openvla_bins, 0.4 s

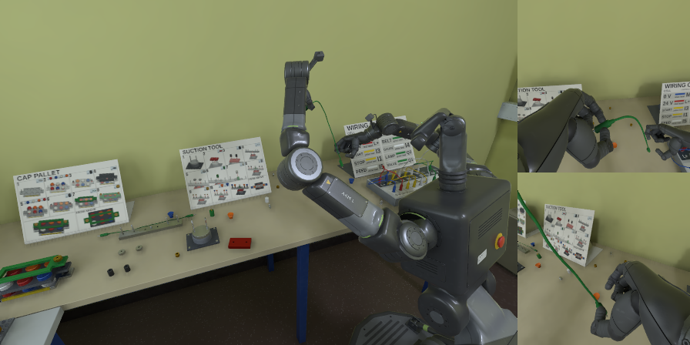R 367 -71 1123, -49 87 7, -53 -35 77, 18, tips 17 23 106, 17 71 107, 6 43 74, -10 41 66, -21 39 59. L 187 -237 953, 58 55 60, 46 38 -80, 1, tips 17 -34 106, 19 -56 108, 6 -45 63, -10 -43 56, -22 -42 51. Base. Camera 1496, -6 -89 -46

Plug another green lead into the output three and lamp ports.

105 143 121 132 131 121 49 128 128 128 128 128 128 128 128 128 128 128 128 128 128 128 138 104 107 131 122 114 0 128 128 128 128 128 128 128 128 128 128 128 128 128 128 128 128 128 128
